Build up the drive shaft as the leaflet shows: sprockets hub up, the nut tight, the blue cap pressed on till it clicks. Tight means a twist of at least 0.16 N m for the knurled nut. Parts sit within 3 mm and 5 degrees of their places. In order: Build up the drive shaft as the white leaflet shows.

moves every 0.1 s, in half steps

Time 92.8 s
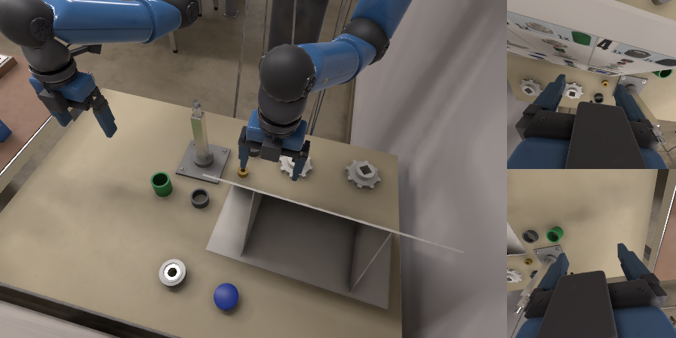C556 R422623356500600500403500526094e465590419 L517624332500600500403500526094e566589391

hold
B498498503
B492491511
B485483522
B479475530
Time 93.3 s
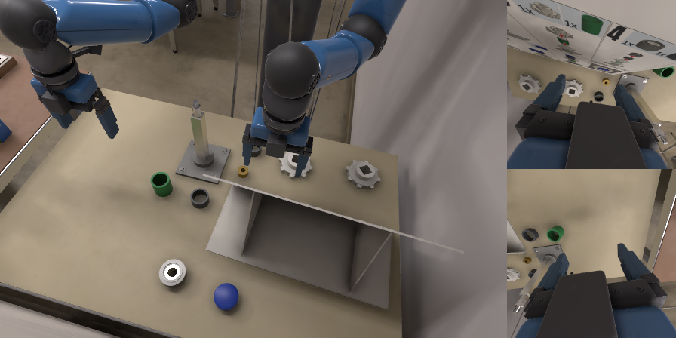C556 R423623356500600500402500521094e463590421 L519624336500600500402500521094e565589396

B476470536
B474468539
B474470538
B477473534
B483479527
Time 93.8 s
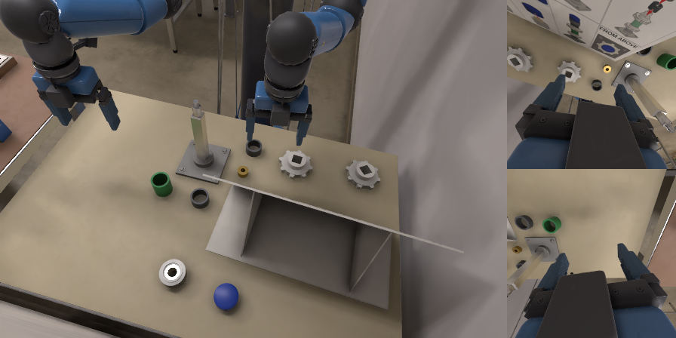C556 R422623359500600499400500508094e454590428 L520623353500600500400500507094e558589418

B490487517
hold
hold
hold
hold
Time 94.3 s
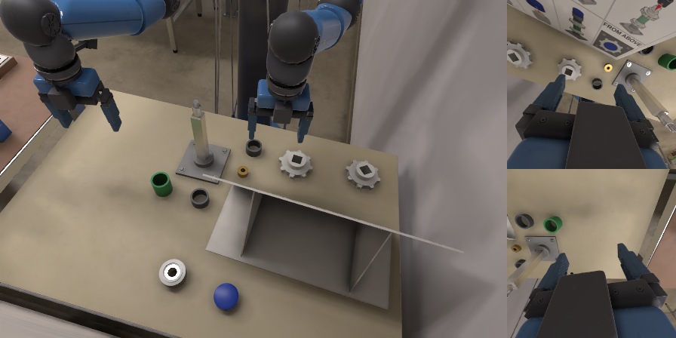C556 R423623358500600500400500506094e452590428 L521624354500600500400500505094e557589422

L499498503
hold
hold
hold
hold
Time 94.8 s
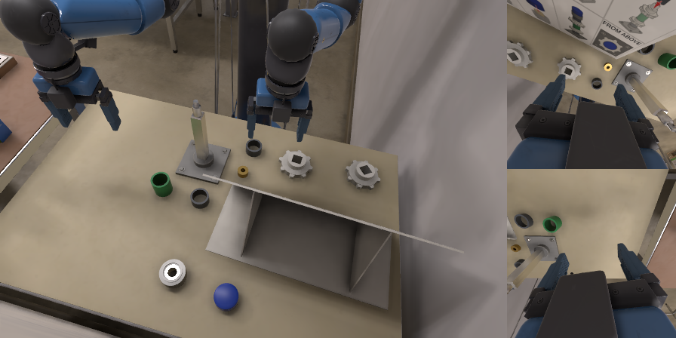C556 R423623358500600500400500506094e452590429 L521623354500600500400500506094e557589422

hold
R500500500 L500502500
R499510503e500512500 L499510503e500512500
R499528503e500530500 L499526503e500528500
R500542500e500540500 L500540500e500540500
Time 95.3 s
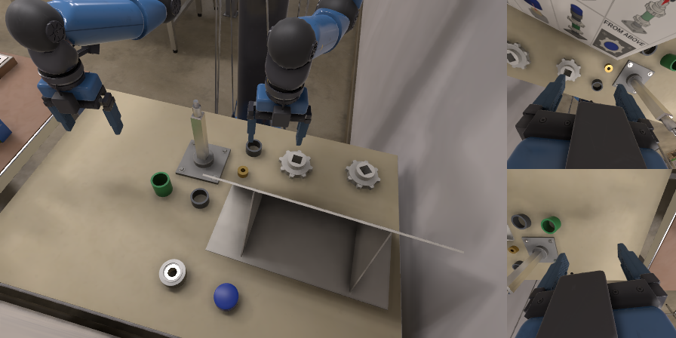C556 R423628359500600500400500506094e452593429 L521628354500600500400500506094e557592422

R501544497e500542500 L501546497e500542500
R501540497e500542500 L501542497e500542500
R500530500e499536498 L500528500e499536498
hold
L499500503
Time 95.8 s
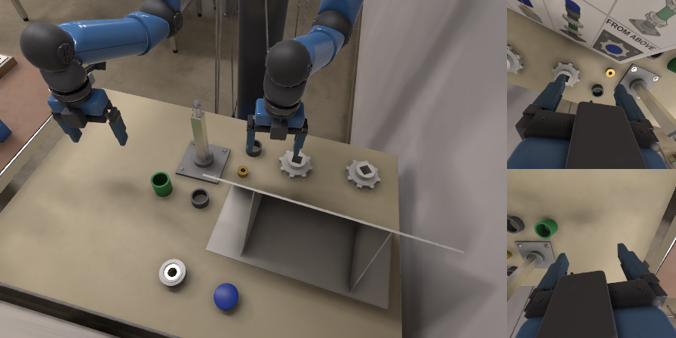C556 R423635358500600500400500506094e452602428 L521635354500600500400500505094e557601421

hold
hold
hold
R518504510496494500500 L507504501496506500500
R536506521489486500500 L512506503491514500500
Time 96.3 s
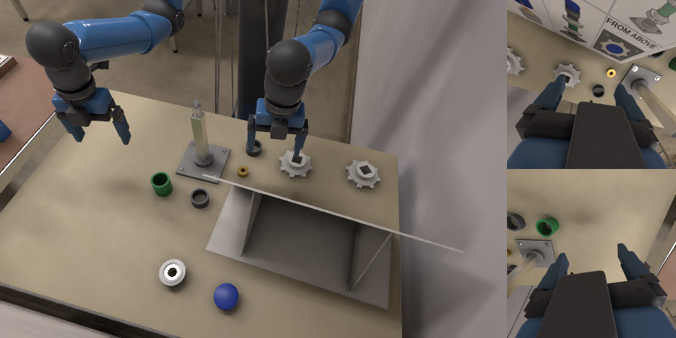C556 R425636360500600497400500502094e453602430 L522636354500600498400500509094e557601423

R553508531482480499500 L519506507486520502500
R566510539479476498500 L522506510482526504500
R574510543479472498500 L522506510480528505500
R576510543479472496494 L523508507480528505496
R576512543478472495500 L523510507481530506500
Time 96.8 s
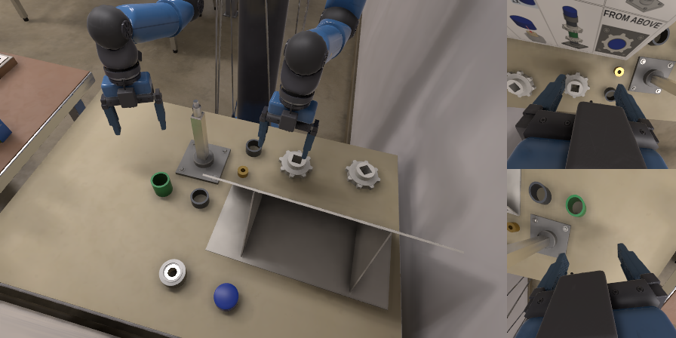C556 R445639370505598478402500478094e463606453 L528638356493598481406500534094e564605434

R575514541477472493490 L521510508482530508494
R578512542478472490500 L520510511482528508500
R578510542478472490496 L520508511480528509497
R578510542478472490500 L520508511481530511500
R579512539480470489497 L520508511483530512497
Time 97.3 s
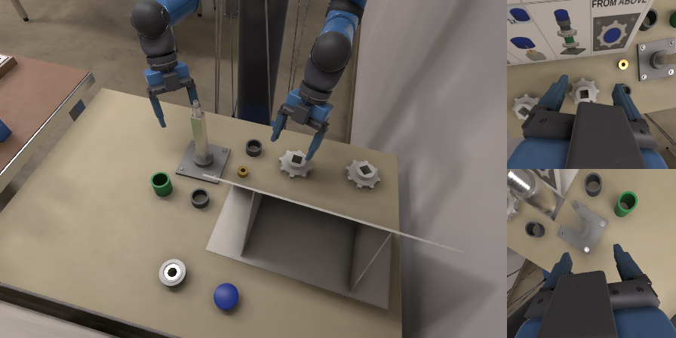C556 R466642382521590462412500452077e467601480 L533641359477592469420500559082e571605450

R577512535481470487500 L518508511486528513500
R577512531481472487496 L518508511484528514500
R578512522483472486500 L518510511484528514500
R578514513484472483500 L518510511487528515495
R580516501484472483500 L517510514487530515500
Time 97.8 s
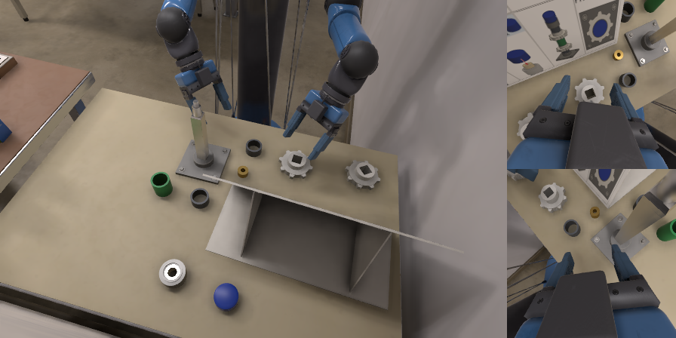C556 R488646388543579456428500430073e463596493 L539643363455583466439500579077e572604461

R578518489484470483500 L517510514488530516500
R578522478486470482500 L516514512490528518500
R577528472487472482500 L515516513490528518500
R566538472491478484500 L515520513490530518500
R551544477495484489500 L513524514492528517500
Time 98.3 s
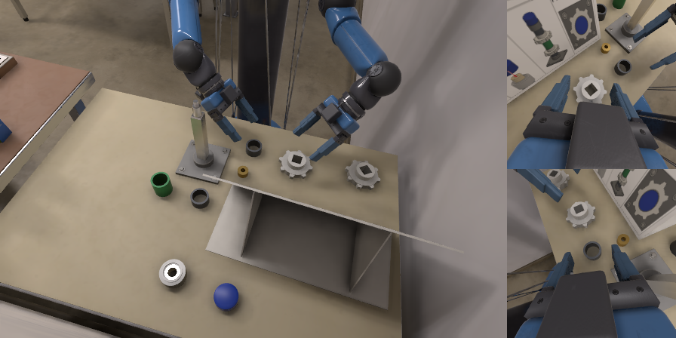C556 R508654382564566460447500415073e457600484 L543648366434570474463500593077e568604461

R533538485497490493500 L505534511493524514500
R517528490 L499542507496518511500
R506516495 L495540502499510507500
R502506499 L494530501
L494516501
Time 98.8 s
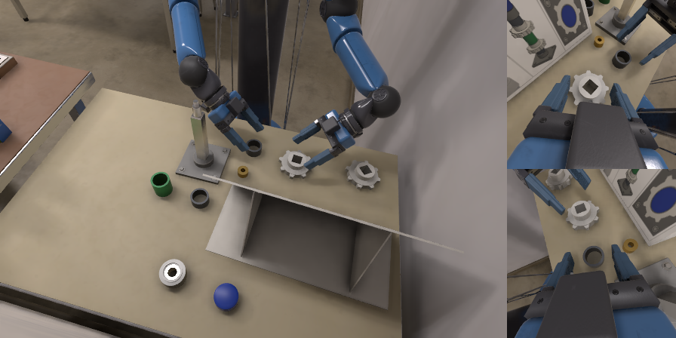C556 R511659380567564462450500413073e457601479 L542657368426564480474500597077e568605456

L498504501
L500500500
hold
R502502499
R505514496
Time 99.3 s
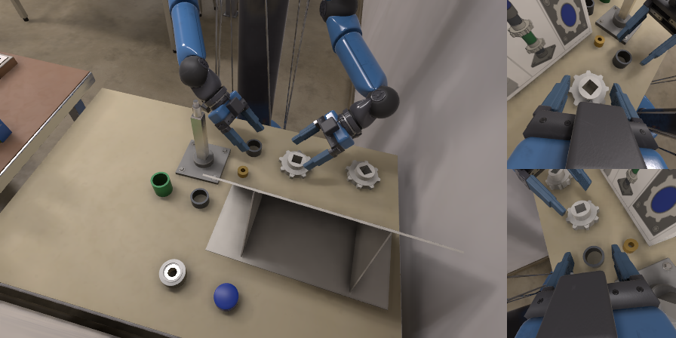C556 R512660380567564462450500413073e457601479 L542658368426564480474500597077e568605456

R510528493498500501485
R512534492
R510532493
R505520496
hold
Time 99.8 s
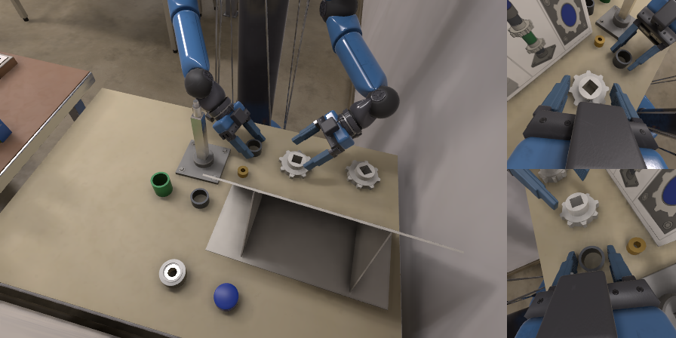C556 R514667379566564461450500413058e457603474 L542658367426564480474500597077e568605456

hold
R501498502501500502460
R500500500501500502460
R500500500500500500460
R500500500500500500490
R500500500500500500490
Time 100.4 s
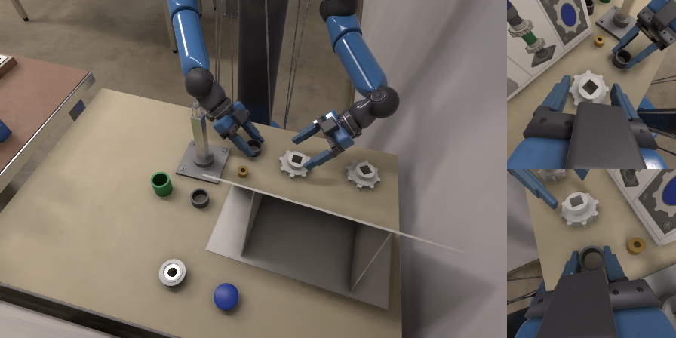C556 R514667379566564461450499413044e457603474 L542658368426564480474500597077e568605456

R500500500500500500490
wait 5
R500478500
R498454501
R495432502
R490416502
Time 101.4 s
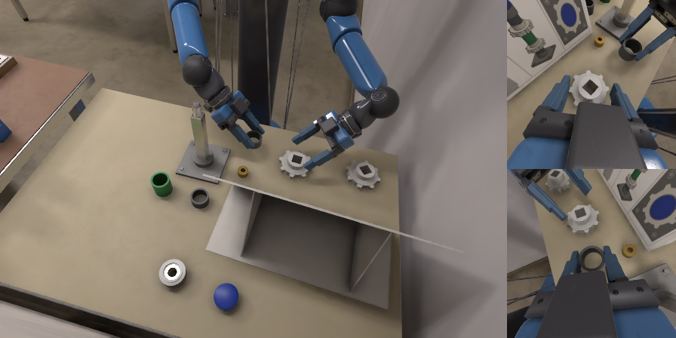C556 R513656379566565461450499414044e456602477 L542658367426564480474500597077e568605456

R482408504502498499500
R476406504
R472406502499496498500
R468408497
R461410491500496500500
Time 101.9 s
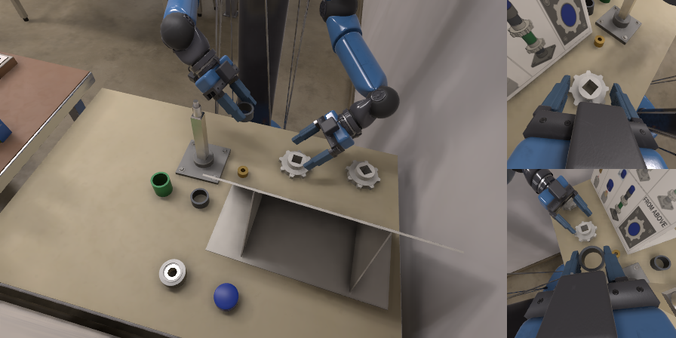C556 R505630379567564463452500412044e460601481 L542658368426564480474500597077e568605456

R457412487500494500500
R454416481499492498500
R451420474499492498500
R445426470500492500500
R442438469500492500500 L500500500
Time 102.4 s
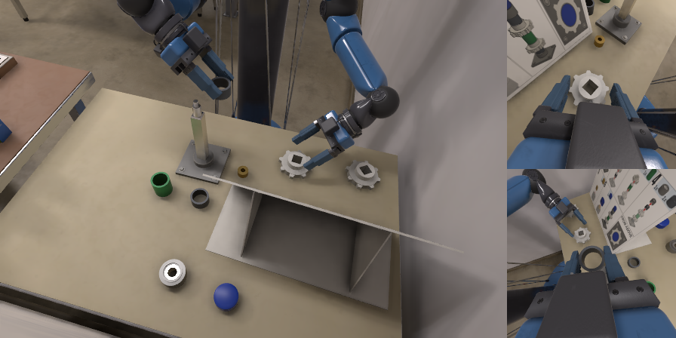C556 R491608374569564467458499409044e465604466 L542658367426564480474500597077e568605456

R442466469500494500500
R447492471500494500500
R460506479500494500500
R474510485
R488506492
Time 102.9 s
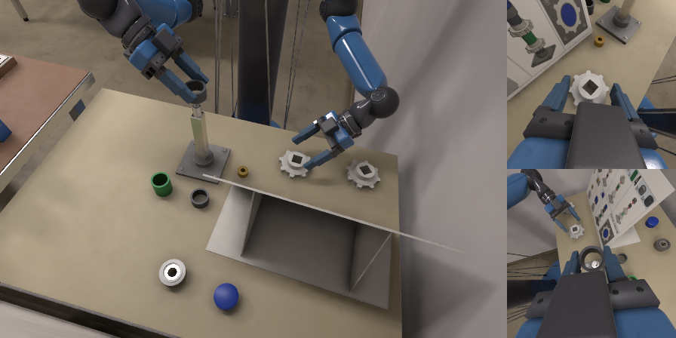C556 R480607368571564470462500408044e462606452 L542658367426564480474500597077e568605456

hold
hold
R499524503 L495510498
R499548503503500501500 L488522497500502500485
R498556501 L485526496
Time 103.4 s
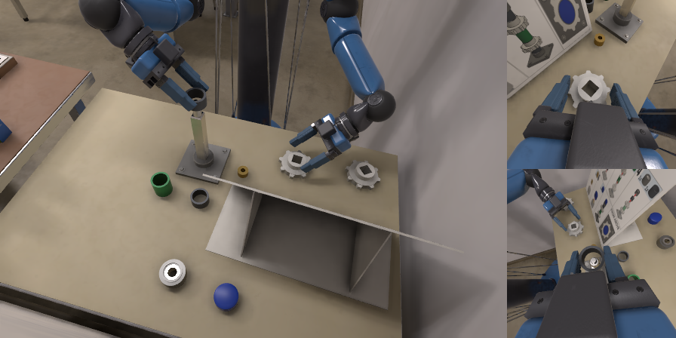C556 R480613368571565471462500408044e463606454 L540661367426564481475500597077e568605455

R500554500500500500500 L488524497500500500460
R500542500 L493514499500500500460
R498530501 L498504501500500500460
R498536501 L500500500500500500460
R500550500 L501500502500500500490
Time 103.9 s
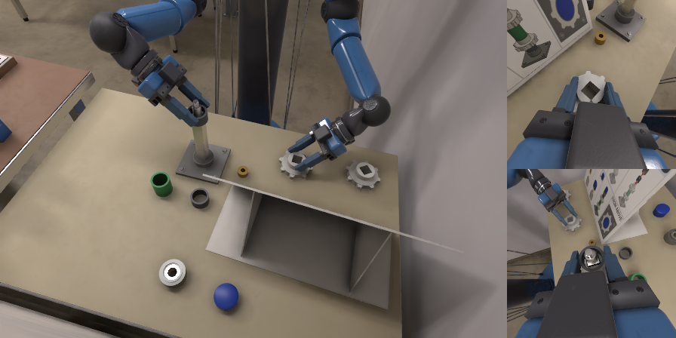C556 R479626368571564471462500408044e464605458 L539663367426564481475500597048e569605454

R500570500 L500500500500500500490
R500586500 L500500500500500500490
R501592502
R499590503
R499584503
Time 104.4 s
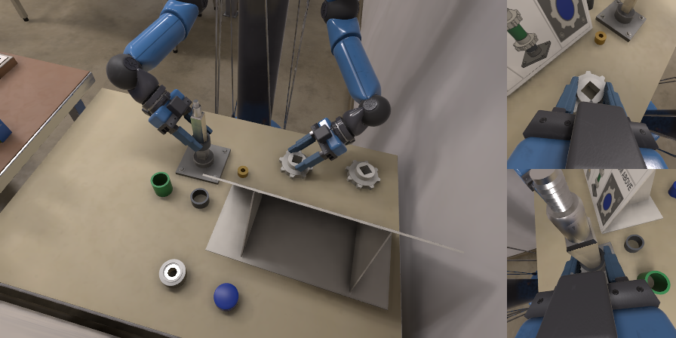C556 R480649368571564471462501408044e465605460 L539663367426564481475500597048e569605454

R498574501
R500554500
R500534500
R500516500
hold
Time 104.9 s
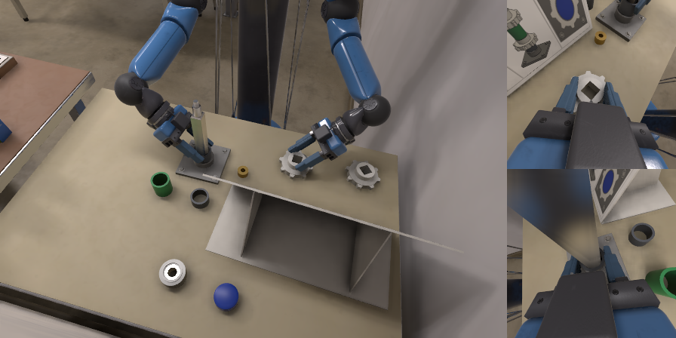C556 R480660368571564470462500408044e465605459 L539663367426564481475500597048e569605454

hold
hold
hold
R498506501503500501522
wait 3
R500504500
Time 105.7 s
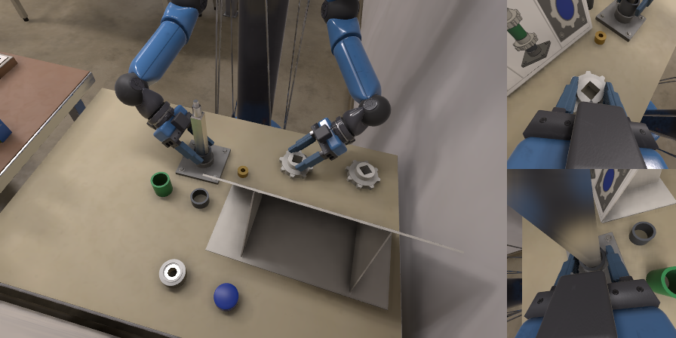C556 R479661368571565471462500408060e465605459 L539663367426564481475500597048e569605454

R500498500500500500500
R498496501 L500496500
R485484507 L500478500
R470472511 L496454500
R450460516500504500500 L481430502
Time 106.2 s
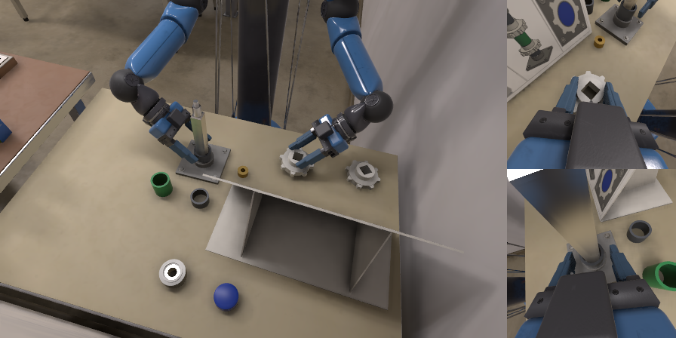C556 R476657369570565471462500408066e465605459 L539658367426565481475500597048e568605455

R436454513499510498503 L466414502498500501500
R432464491499520498500 L452412500499498503500
R437476467499528498504 L443416499500498504500
R445484450499532498500 L436418498
R453492444499534498500 L434420499499498503500
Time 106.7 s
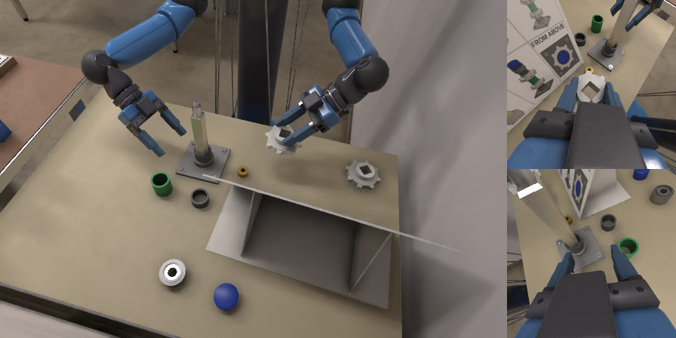C556 R460649366565563458446500416070e465605457 L527637367426564479473500596048e570605459

R458496445499532498500 L432422500497498503500
R459494448497532499500 L430424501498498505500
R464494455497528499500 L428424500500498504500
R473498464497522499500 L426426501
R479498472497516499500 L426428501499498503500
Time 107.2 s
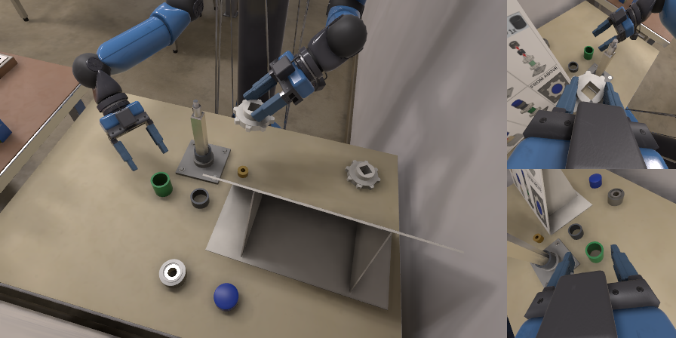C556 R449647352552562441425500434070e463606453 L507616367425562477471500596048e572605452

R485498481500512500500 L424432501
R491498491500506500500 L419440501501498502500
L416454503500498500500
R501500502 L423480504501498497500
L434500505500498496500
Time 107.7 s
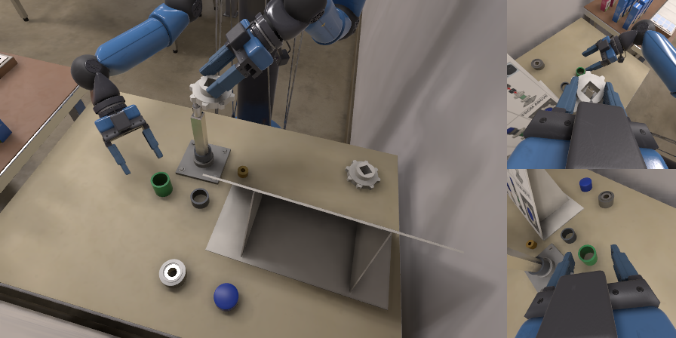C556 R446647349548561437420500440070e462606452 L483601368426562476469500595048e565605439

L453510503500500496500
L470512502501500497500
L487508501
L498502501
hold
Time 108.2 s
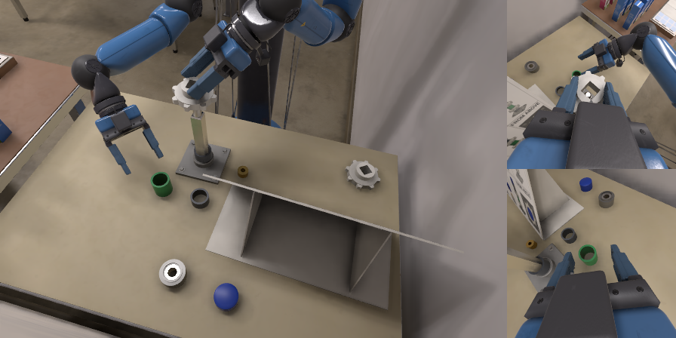C556 R447647349548561437420500440070e462606452 L475603368427564476468500595048e562605437

L500500500
L500504500
L500524500
L500546500
L503554501
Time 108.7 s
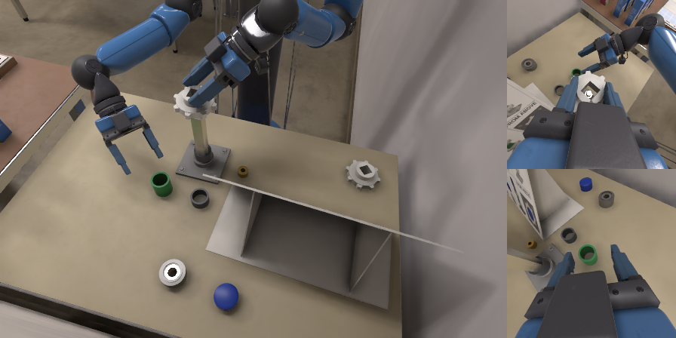C556 R447647349548561437420500440070e462606452 L475610368427564476468500595048e563605438

L503550501
L501540502
L500532500
L500544500
L501564502
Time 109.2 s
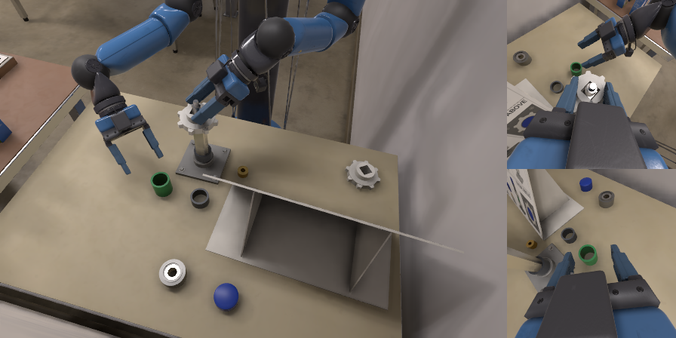C556 R447647349548561437420500440070e462606452 L475623368427564476468500595048e566605442

L501582502
L501592502
L501590502
L503580501
L502558499
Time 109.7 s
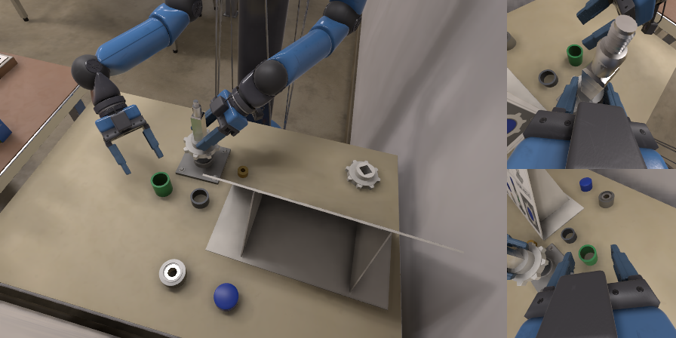C556 R447647349548561437420500440070e462606452 L475647368427564476468500595048e568605445

L500536500
L500514500
L501504502
hold
L501504502501500497500
hold
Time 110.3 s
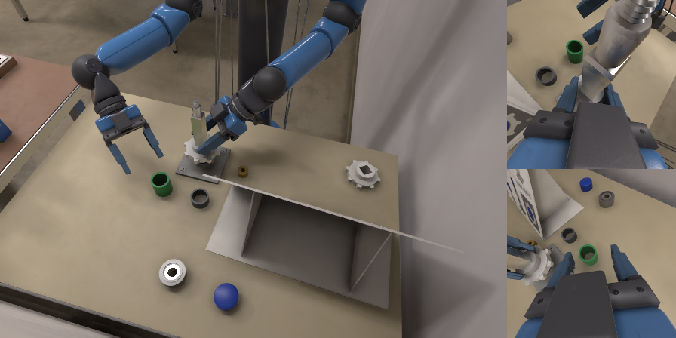C556 R447647349548561437420500440070e462605452 L475650368427564475468500595048e568605444

hold
L501504502502500499521
hold
hold
hold
hold
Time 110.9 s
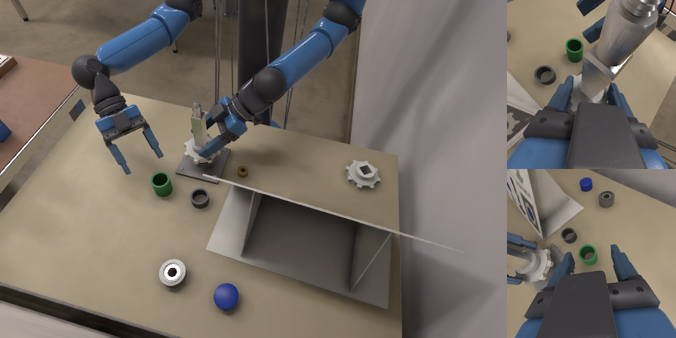C556 R447647349548561437420500440070e462606452 L475650368427564476468499595070e568606444

hold
R502500499500502500500 L503496501
R509500500501508502500 L518484505
R518502501503512503500 L536472512
R526510499503516503500 L561464514499498498500
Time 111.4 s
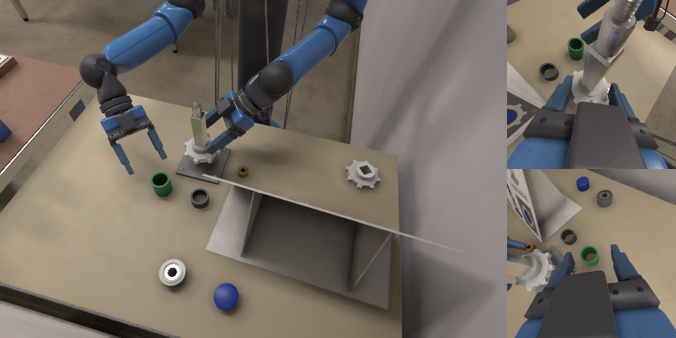C556 R449648348543563435416500445070e464605455 L481646370428565476468500595069e570606447

R527520497503516503500 L582464511501496497500
R517524494 L595474506500492496500
R508524494503504501500 L599486497502490495500
R502514495 L603496491504490494500
R499504498500500500500 L604500488503488492503
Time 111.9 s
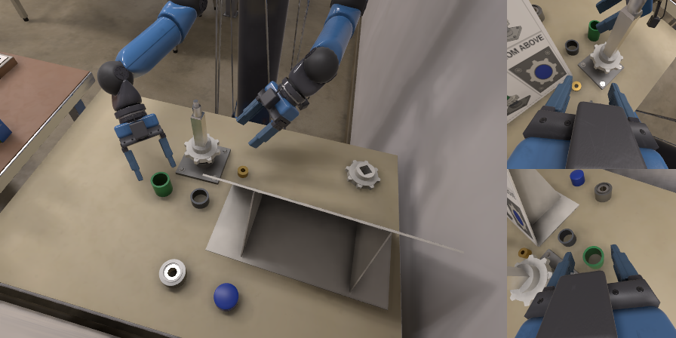C556 R453653347538565434413500451070e465605458 L508641370433569471460500592069e576604460

L604502488503488492500
L606504487503488492504
L607506485503486492500
L605506486504486494500
L605508484504488494500
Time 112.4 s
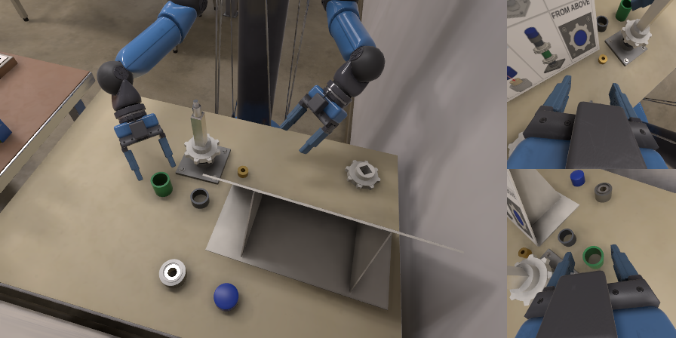C556 R453653347538564433413500451070e465605458 L537642366441573466450500586073e570603466

L606510483505488491500
L607510485505486491500
L608510487503484492503
L607512489504484494500
R500500500 L605516490504484494500
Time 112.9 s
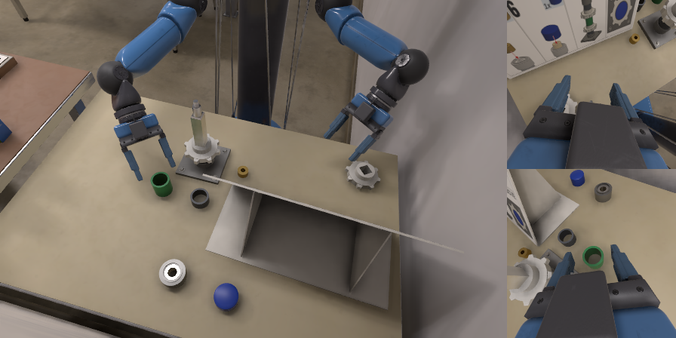C556 R453653347538564433413500451070e465605458 L567645363450578461439500579076e565604460

L603522491504484494500
L598528493505484496500
L578538493503486497500
L553546491501490497500
L526542490501494497500
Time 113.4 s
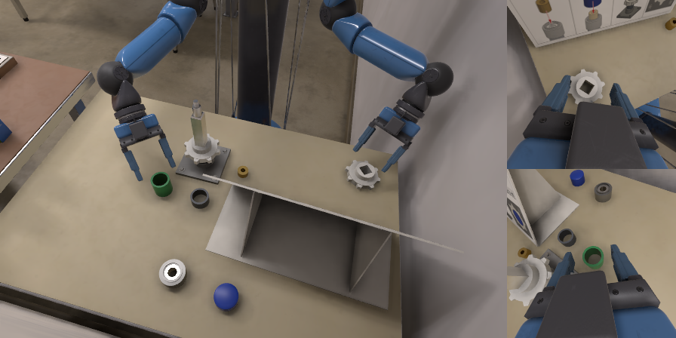C556 R453653347538564433413500451070e465605458 L587654360457580458430500571076e566605451

L507532492
L498518496
hold
hold
hold
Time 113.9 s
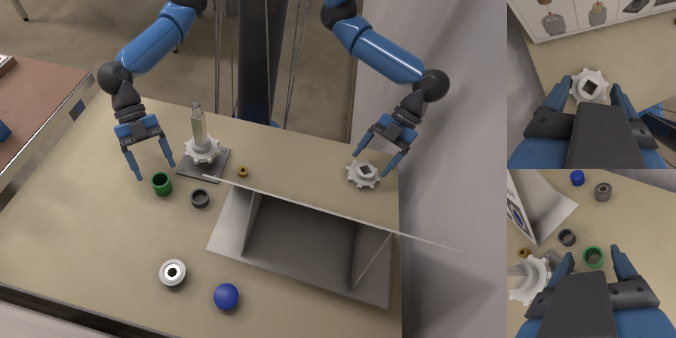C556 R453653347538564433413500451070e465605458 L587658360458580458429500571076e567605451

R504518494
R507536490500500500488
R508542488
R506538489500498500500
R504524494
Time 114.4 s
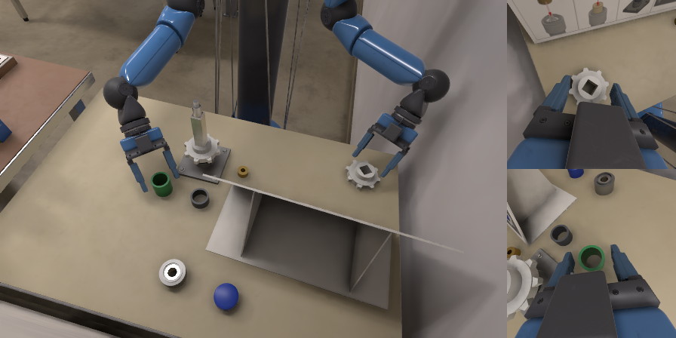C556 R454662344539564434414500450067e463605455 L587658360458580458429500571076e567605451

hold
hold
R501498502500500500460
R500500500500500500460
R500500500500500500460
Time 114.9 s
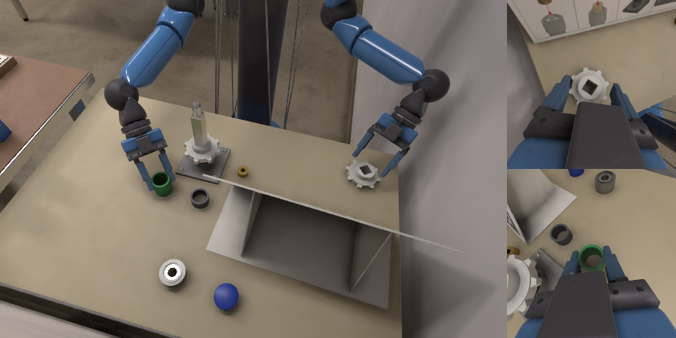C556 R454663344539564434414500450044e463605454 L587658360458580458429500571076e567605451

R500500500500500500490
R500500500500500500490
R500500500500500500490
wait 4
R500476500
R501448502
R508422507
R514406511497498499500
